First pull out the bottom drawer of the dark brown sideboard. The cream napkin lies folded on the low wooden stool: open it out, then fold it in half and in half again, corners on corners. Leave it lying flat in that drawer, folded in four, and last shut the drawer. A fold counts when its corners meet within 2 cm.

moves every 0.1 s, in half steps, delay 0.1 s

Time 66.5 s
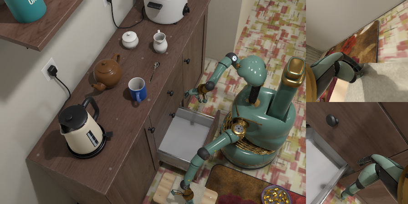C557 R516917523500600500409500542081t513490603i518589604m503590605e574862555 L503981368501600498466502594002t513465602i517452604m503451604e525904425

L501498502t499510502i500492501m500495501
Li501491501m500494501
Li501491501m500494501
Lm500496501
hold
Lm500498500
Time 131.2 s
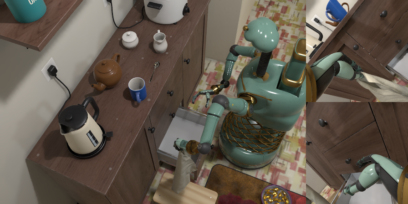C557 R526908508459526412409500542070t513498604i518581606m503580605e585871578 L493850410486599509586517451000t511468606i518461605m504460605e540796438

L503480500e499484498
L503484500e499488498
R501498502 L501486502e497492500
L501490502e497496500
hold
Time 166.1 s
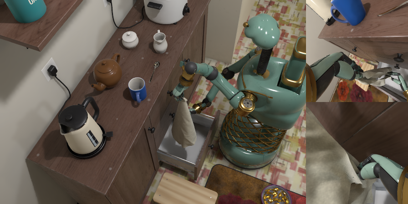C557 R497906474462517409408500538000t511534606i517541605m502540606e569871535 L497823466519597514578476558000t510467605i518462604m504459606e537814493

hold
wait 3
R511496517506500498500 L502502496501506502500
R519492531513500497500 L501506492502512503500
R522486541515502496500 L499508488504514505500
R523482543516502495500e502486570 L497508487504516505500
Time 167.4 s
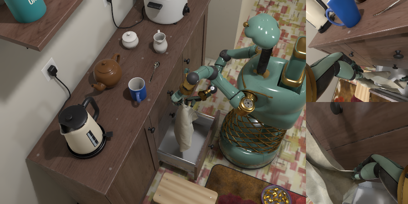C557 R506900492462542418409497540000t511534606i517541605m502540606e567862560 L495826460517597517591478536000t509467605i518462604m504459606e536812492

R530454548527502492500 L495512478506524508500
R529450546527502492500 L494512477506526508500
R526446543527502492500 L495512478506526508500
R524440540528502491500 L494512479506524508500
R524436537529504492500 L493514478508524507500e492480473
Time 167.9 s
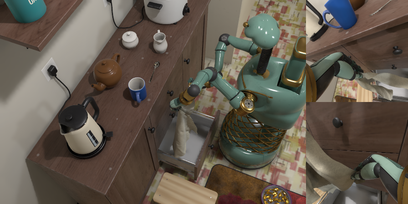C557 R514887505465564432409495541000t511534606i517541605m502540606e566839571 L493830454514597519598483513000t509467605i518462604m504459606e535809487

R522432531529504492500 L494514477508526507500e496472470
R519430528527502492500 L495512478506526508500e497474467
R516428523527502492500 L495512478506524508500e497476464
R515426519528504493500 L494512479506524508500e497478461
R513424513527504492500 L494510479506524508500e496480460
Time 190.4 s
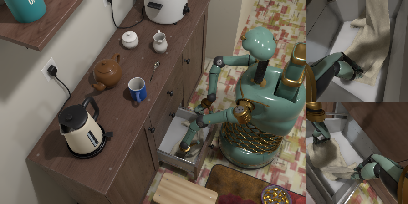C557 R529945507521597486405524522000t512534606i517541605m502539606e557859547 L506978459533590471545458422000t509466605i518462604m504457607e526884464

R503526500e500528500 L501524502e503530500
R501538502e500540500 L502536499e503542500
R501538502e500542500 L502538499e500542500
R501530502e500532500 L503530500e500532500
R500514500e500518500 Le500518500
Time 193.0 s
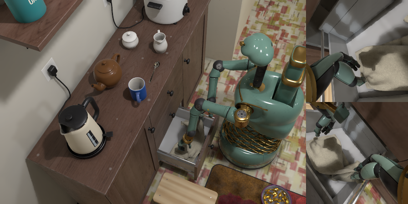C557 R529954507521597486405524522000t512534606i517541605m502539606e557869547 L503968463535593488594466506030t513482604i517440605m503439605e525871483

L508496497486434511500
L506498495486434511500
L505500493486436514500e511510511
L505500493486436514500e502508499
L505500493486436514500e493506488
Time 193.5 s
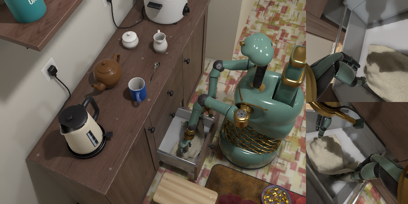C557 R529954507521597486405524522000t512534606i517541605m502539606e557869547 L504968462528596495575481564030t513482604i517440605m503439605e530872491

L507504492486436514500e483514475
L514520486487434513500e483526465
L522534480490436513500e485544461
L524534479493446511500e487544461
L520528484493456508500e493538465
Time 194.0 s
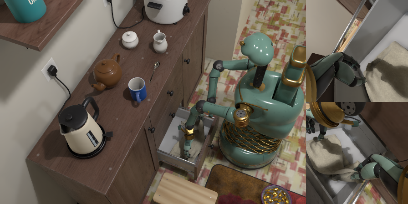C557 R529954507521597486405524522000t512534606i517541605m502539606e557869547 L507973459518598498526497596030t513482604i517440605m503439605e527877484

L514518489495470507500e496528472
L509512493497480505500e500516480
hold
hold
hold
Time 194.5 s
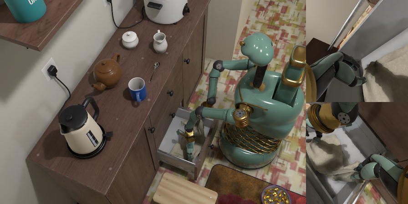C557 R529954507521597486405524522000t512534606i517541605m502539606e557869547 L509977457514599499505501600030t513482604i517440605m503439605e526883478

L496500498505508506500t500498500i500502500m500502500
L495500497511514511500t500495499e495486504
L498498497511514511500t500498500
L499498498509510508500t500494499i500503500m500502499
Lt500501500i500500501m500501500
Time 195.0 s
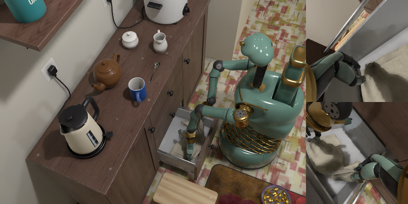C557 R529954507521597486405524522000t512534606i517541605m502539606e557869547 L508977456508600505514494599025t513479604i517442605m503441605e525881480

L500498500501502502500m500500501
Lm500499501
Lt500502501
hold
R503510500e500512500 L502510499e499514496
R503526500e500528500 L502526499e499528496
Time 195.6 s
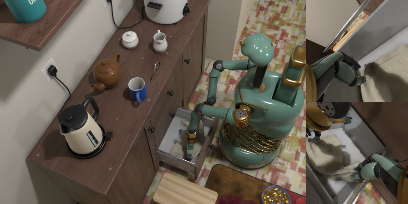C557 R529954507521597486405524522000t512534606i517541605m502539606e557869547 L508977456507600506515493599027t513480605i517441606m503441606e525880481

R500536500e500538500 L503534500e500538497
R500534500e500538500 L501534502e499536498
R500524500 L500524500e500530500
Le500514500
hold
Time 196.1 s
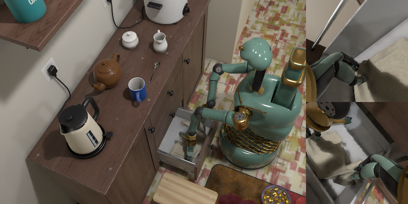C557 R529962507521597486405524522000t512534606i517541605m502539606e557877547 L508985456507600506515493599027t513480605i517441606m503441606e525888480

hold
hold
hold
hold
L502488499
L501476502
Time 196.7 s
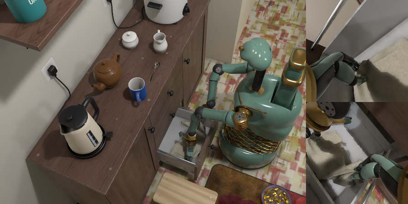C557 R529962507521597486405524522000t512534606i517541605m502539606e557877547 L508985456507600506515493599027t513480605i517441606m503441606e526888481

L500472513509500498500
L501474524519498495500
L503482536528496493500
L505492542529496492500
L504504540525498493500
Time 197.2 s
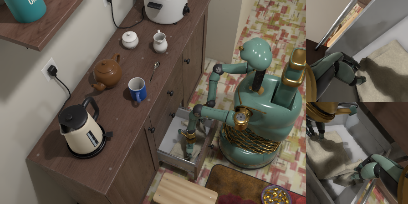C557 R529962507521597486405524522000t512534606i517541605m502539606e557877547 L508979463510597521513478597027t513480605i517441606m503441606e522879479

L503516533520498497500
L503524520
L503526513
L503522508
L502514503
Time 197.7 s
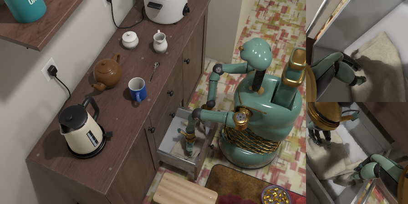C557 R529962507521597486405524522000t512534606i517541605m502539606e557877547 L509984470513594532511466593027t513480605i517441606m503441606e521882474

hold
hold
hold
L500502500
hold
hold
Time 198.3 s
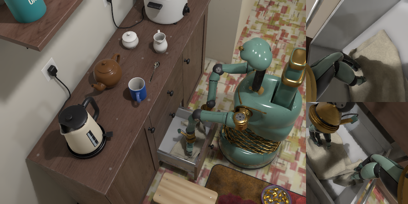C557 R529962507521597486405524522000t512534606i517541605m502539606e557877547 L509986470513594532511466593027t513480605i517441606m503441606e522884474

hold
L503500500
hold
hold
L500500500
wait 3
L502500499
hold
hold
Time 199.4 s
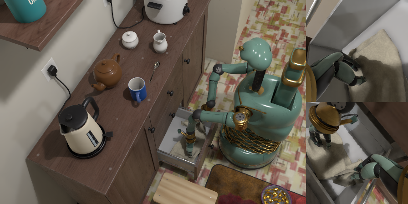C557 R529962507521597486405524522000t512534606i517541605m502539606e557877547 L509987470512594532511466593027t513480605i517441606m503441606e522885474

hold
L501500502
L501502502
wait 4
L502500499
hold
hold
L503500500
L503502500
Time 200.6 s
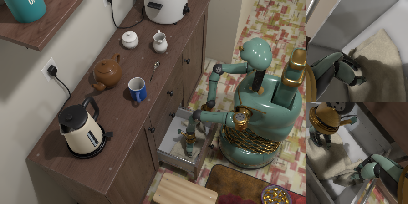C557 R529962507521597486405524522000t512534606i517541605m502539606e557877547 L509987470512594532511466593027t513480605i517441606m503441606e522885474

hold
hold
L500498500
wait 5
L500500500
hold
L503500500
hold
hold
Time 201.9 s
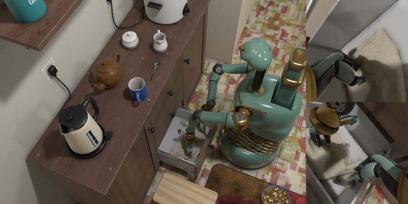C557 R529962507521597486405524522000t512534606i517541605m502539606e557877547 L509987470512594532511466593027t513480605i517442606m503441606e522886474

hold
L499500506i501499500
L500500513i501499499
L500500520
L500498526
L498498527
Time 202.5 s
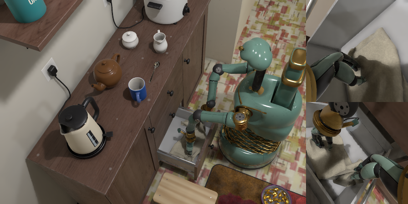C557 R529962507521597486405524522000t512534606i517541605m502539606e557877547 L509988473512594532511466594027t513480605i518441605m503441606e522886475

L498498527
L499500521i499501501
L501500517
L500500513
L501500507
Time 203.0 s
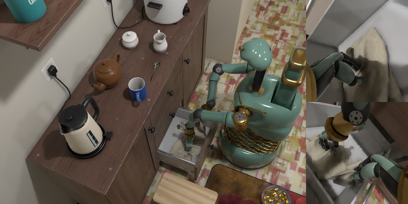C557 R529962507521597486405524522000t512534606i517541605m502539606e557877547 L508987479512594532511466594027t513480605i518441605m503441606e523887477

L501498504
hold
hold
hold
L502486499
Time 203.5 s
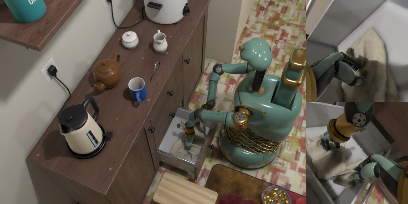C557 R529962507521597486405524522000t512534606i517541605m502539606e557877547 L508987480513594532511466593027t513480605i517442606m503441606e524887477

L500472497
L500460490497500500500
L498456481494498499500
L499464470487496500500
L499476457478496502500
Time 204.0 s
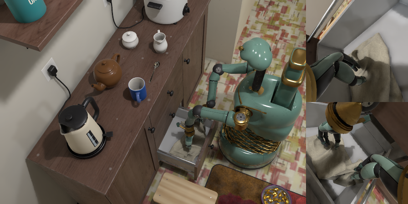C557 R529962507521597486405524522000t512534606i517541605m502539606e557877547 L508979477512595530510469595027t513480605i517442606m503441606e522879477

L497482451474496503500
L497484451476494501500
L499488457478494502500e505508509
L500490467483496501500
L498492478488498501500
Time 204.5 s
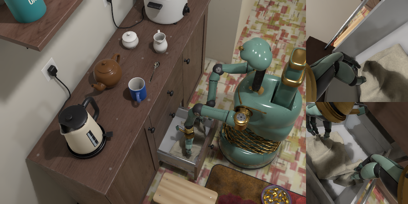C557 R529962507521597486405524522000t512534606i517541605m502539606e557877547 L507975464510599510506490599027t513480605i517442606m503441606e522877479

L500496484493498501500
L501498492496500501500
hold
hold
hold
L497506500498494501500
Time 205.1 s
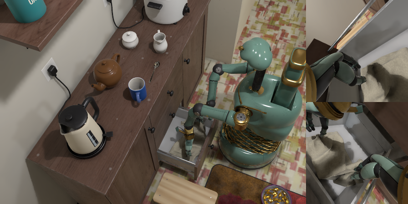C557 R529962507521597486405524522000t512534606i517541605m502539606e557877547 L507974461509599505505494600027t513480605i517442606m503441606e523877480

L493516498497486502500
L491524495494480505500
L491530495492476506500
L492534496494480505500
L493536495497486505500
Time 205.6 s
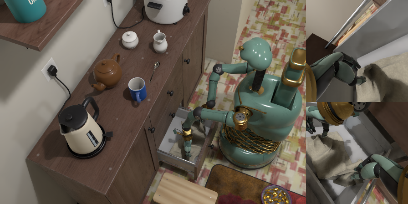C557 R529962507521597486405524522000t512534606i517541605m502539606e557877547 L504979461506600502492498600027t513480605i517442606m503441606e523885477

L496532498500492503500
L500524500
L502516499
L502510499
L502506499
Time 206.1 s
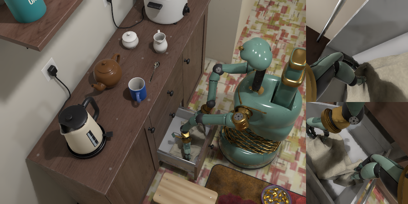C557 R529962507521597486405524522000t512534606i517541605m502539606e557877547 L503987460504600501485500599027t513480605i517442606m503441606e526897474

hold
L503498500
hold
hold
Lt500495500i500506500m500505500
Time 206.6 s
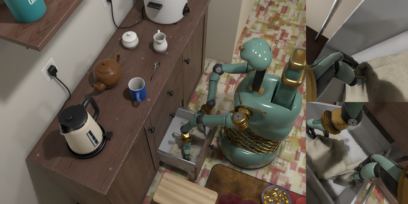C557 R529962507521597486405524522000t512534606i517541605m502539606e557877547 L503988460504600501485499599027t513480605i517442606m503441606e527898474

Lt500494500m500506500
Lt500494500i500507500m500506500
Lt500494500i500507500m500506500
Lt500494500i500507500m500506500
Lt500494499i500507499m500506499
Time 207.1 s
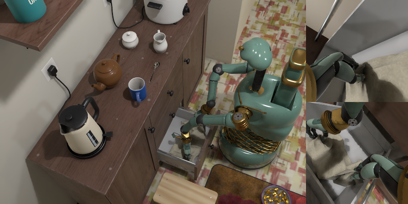C557 R529962507521597486405524522000t512534606i517541605m502539606e557877547 L503988460504600501485499599011t513473605i517451606m503449606e527898474

Lt500494499i500507499m500506499
Lt500495500i500506499m500506500
Li500505499m500505500
Lt500495500i500505498m500505500
Lt500493499m500505499
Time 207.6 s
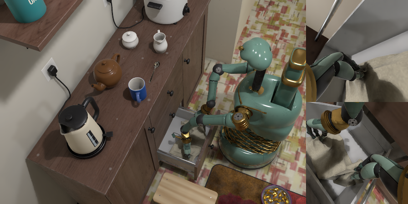C557 R529962507521597486405524522000t512534606i517541605m502539606e557877547 L503988460504600501485499599000t513468605i518457606m503457606e527898474

Lt500494499i500502499m500501499
Lt500491497i499505498m500503498
Lt501486495i499509497m501505498
Lt501483493i499512495m501506497
hold
Lm500506497
